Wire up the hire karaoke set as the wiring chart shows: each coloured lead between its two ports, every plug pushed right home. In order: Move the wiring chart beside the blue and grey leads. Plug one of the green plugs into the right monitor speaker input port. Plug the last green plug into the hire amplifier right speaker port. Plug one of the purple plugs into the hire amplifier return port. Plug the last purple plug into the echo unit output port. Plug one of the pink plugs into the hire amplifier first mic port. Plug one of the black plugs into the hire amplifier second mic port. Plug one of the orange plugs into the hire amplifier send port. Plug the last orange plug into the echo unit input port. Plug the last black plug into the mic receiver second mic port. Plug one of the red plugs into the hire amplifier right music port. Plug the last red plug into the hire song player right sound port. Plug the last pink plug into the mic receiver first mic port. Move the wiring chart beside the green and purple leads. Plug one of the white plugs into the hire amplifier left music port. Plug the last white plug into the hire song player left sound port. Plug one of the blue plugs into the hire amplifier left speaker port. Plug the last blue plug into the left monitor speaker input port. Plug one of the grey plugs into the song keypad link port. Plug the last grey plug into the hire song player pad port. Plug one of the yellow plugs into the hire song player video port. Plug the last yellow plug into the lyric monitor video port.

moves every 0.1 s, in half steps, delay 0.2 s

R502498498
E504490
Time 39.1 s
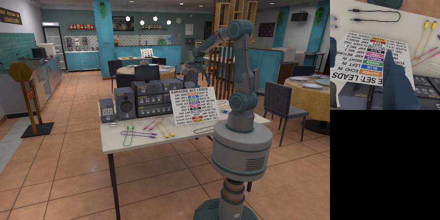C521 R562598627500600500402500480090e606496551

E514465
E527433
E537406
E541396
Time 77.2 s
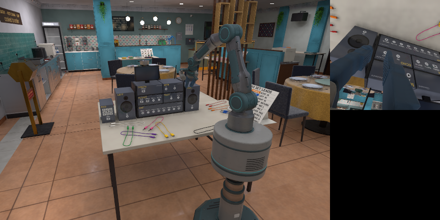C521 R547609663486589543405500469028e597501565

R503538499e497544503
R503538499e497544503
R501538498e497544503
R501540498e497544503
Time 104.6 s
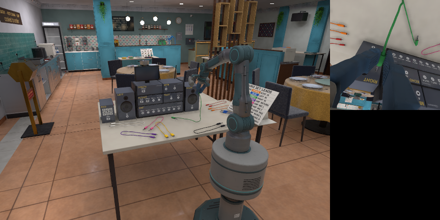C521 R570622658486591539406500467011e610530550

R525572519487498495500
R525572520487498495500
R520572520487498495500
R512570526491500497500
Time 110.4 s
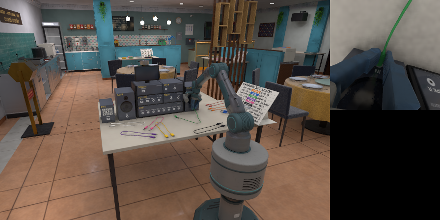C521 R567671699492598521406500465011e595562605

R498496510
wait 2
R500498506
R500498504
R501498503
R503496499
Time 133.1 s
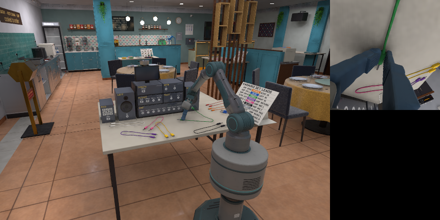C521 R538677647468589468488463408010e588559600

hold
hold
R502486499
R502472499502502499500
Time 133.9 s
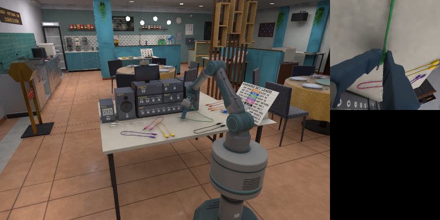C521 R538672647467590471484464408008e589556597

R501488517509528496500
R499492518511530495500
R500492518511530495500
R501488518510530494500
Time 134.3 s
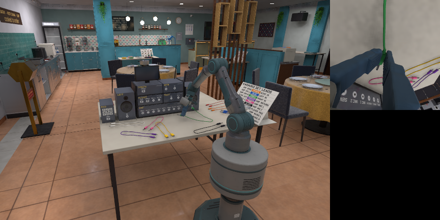C521 R538668651466592482466470411008e590552593

R504490517511530495500
R503490518511530495500
R504492518511530494500
R503492519510530494500
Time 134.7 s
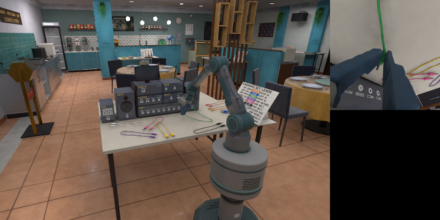C521 R538667655467594496446478419008e591549588

R504490519511530495500
R505492518511530494500
R504494522508530494500
R504496527508530493500
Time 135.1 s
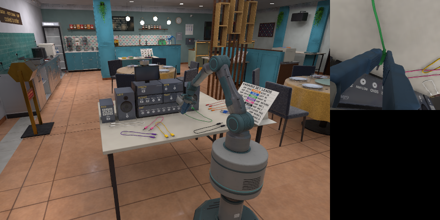C521 R538666659472596510428486432008e590547585

R505498531506530492500
R504502534507530490500
R503504539505528491500
R501504541505526491500
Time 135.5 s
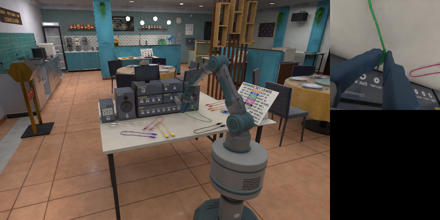C521 R539666665481596520414494449008e589547584

R499502539503520493500
R496504535503514497500
R493504527503506499500
R493502519
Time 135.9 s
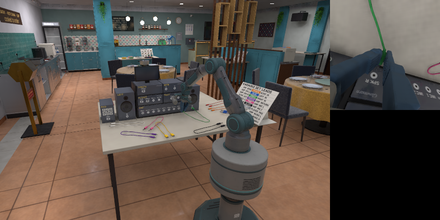C521 R539667674490596525407500464008e585551588

R497498509
hold
hold
hold
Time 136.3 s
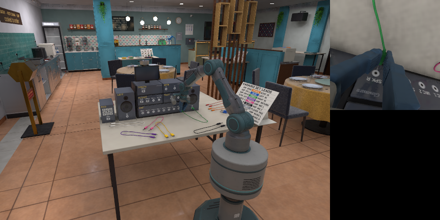C521 R537668678491596525406501465008e583554591

R499496502
R498496506
R496496509
R498496510
R499496508
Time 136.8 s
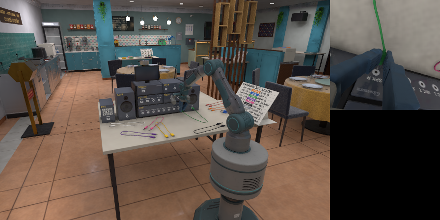C521 R537668678491596525406500465008e583555592

R500498506
R500498506
R499496508
R498496510
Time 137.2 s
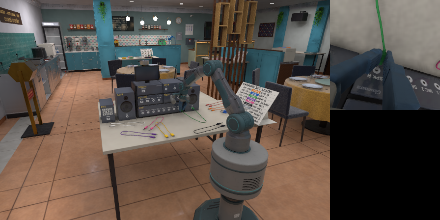C521 R536668680491596525406500465008e582556593

R498496510
R500496513
R500496513
R499498515
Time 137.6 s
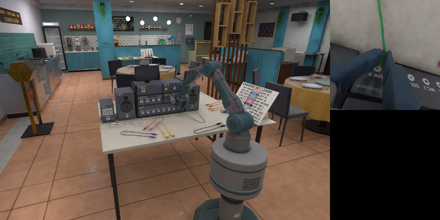C521 R535668683491596525406500465008e582557594

R496498516
R496496516
R496496516
R496498516
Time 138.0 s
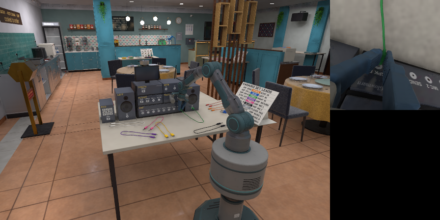C521 R535667685491596525406500465008e581559596

R497498514
R498498512
hold
R500502504
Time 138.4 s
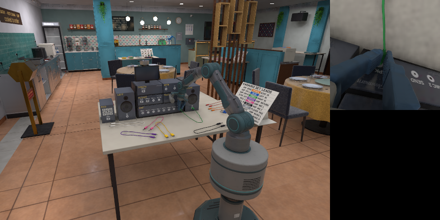C521 R534667687491597524406500465006e580561598

R502496501
hold
hold
hold
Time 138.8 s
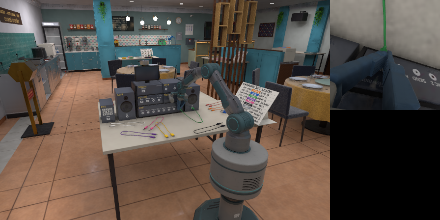C521 R533667689491596525406500465000e580561598

R503498499500500500515
hold
hold
hold
R503496497
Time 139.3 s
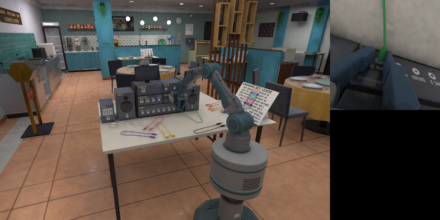C521 R533667689491596525406500465022e580561598

R504496495
R503496493
R504498491
hold
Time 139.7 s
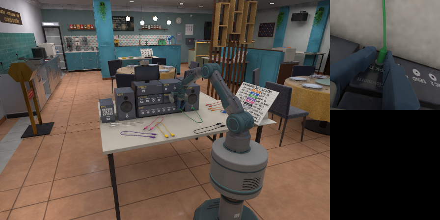C521 R533668688491596525406500465021e580561598

R502496494
hold
hold
hold
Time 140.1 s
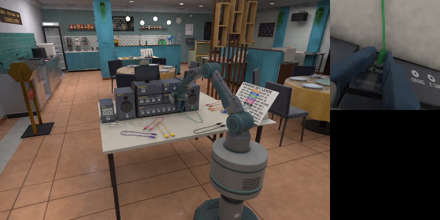C521 R534668687491596525406500465021e580560597

R503504497
R502510494
R504514495
R504512495
hold
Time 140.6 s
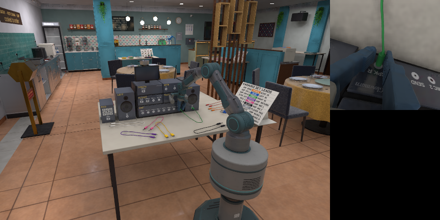C521 R534669687491596525406501465021e580561598

hold
R503496499
R503498499500500500479
hold
hold
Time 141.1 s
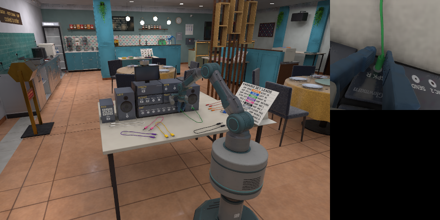C521 R534671686491596525406501465021e580561598

R503496499
hold
hold
hold
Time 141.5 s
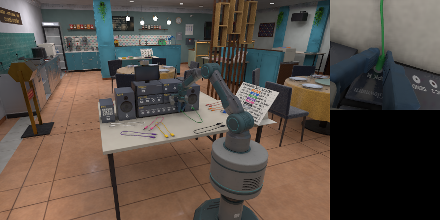C521 R534671686491596525406501466013e580561598

hold
R500496500
R499494504
R498494506
R497496508
R497496509
R496494511
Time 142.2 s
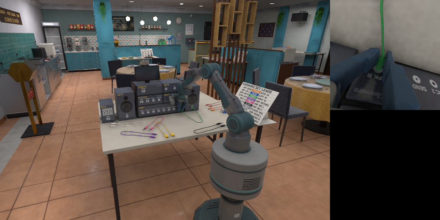C521 R534671686492597524406501466013e580562598

hold
hold
hold
R499494504
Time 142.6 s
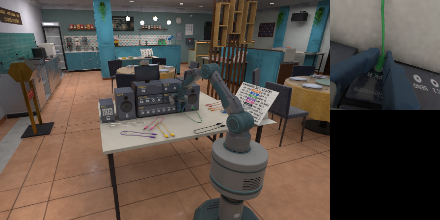C521 R534671687492597524406501466013e580562599

R499496502
R500496500
R503496499
R503496497
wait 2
